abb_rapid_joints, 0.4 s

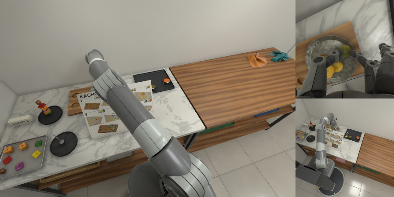R joints -29 67 -26 48 -1 70 107, 814 215 83, 18 -8 -98, -42 -91 0, 16, tips 0 -17 176, 30 106 170, 0 23 178, -30 106 170. Torso joints 803. Base. Camera 14 136 827, 61 -18 -77, -28 -96 0
MoveAbsJ [-29.0,67.5,-26.0,48.2,-0.7,70.0,107.1], vmax, fine, tool0;
g_MoveTo 16.2;
Set_thumb [0.0,-16.7,175.5];
Set_index [30.3,106.1,170.1];
Set_middle [0.0,22.9,177.8];
Set_ring [-30.3,106.5,170.0];
Set_torso [803.3];
Set_base [0.0,0.0,0.0];

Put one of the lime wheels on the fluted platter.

MoveAbsJ [-29.5,68.8,-26.0,47.3,-0.5,68.9,107.9], vmax, fine, tool0;
g_MoveTo 1.4;
Set_thumb [0.0,-13.2,174.4];
Set_index [30.3,106.7,170.0];
Set_middle [0.0,18.9,176.8];
Set_ring [-30.3,106.1,170.2];
Set_base [-0.1,0.0,0.0];
